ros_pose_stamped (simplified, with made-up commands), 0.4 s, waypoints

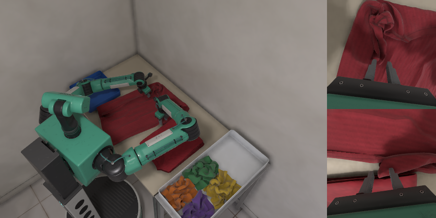R 604 -113 50, 0 0 -100, 99 -11 0, 40. L 716 125 51, 25 -6 -97, -21 -98 0, 26. Base. Camera -226 -774 1543, 48 38 -79, 62 -78 0
right_pose: {position: {x: 0.6040, y: -0.1125, z: 0.0502}, orientation: {x: -0.746, y: -0.666, z: 0.000, w: 0.001}}
right_gripper: {position: 0.0397}
left_pose: {position: {x: 0.7158, y: 0.1250, z: 0.0511}, orientation: {x: 0.986, y: -0.105, z: 0.130, w: 0.015}}
left_gripper: {position: 0.0261}
base: {forward: 0.0000, left: 0.0000, turn_left: 0.000}

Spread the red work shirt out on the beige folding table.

right_pose: {position: {x: 0.6022, y: -0.1130, z: 0.0227}, orientation: {x: -0.746, y: -0.666, z: 0.000, w: 0.001}}
left_pose: {position: {x: 0.7172, y: 0.1256, z: 0.0211}, orientation: {x: 0.986, y: -0.105, z: 0.130, w: 0.015}}
base: {forward: 0.0002, left: 0.0000, turn_left: 0.000}
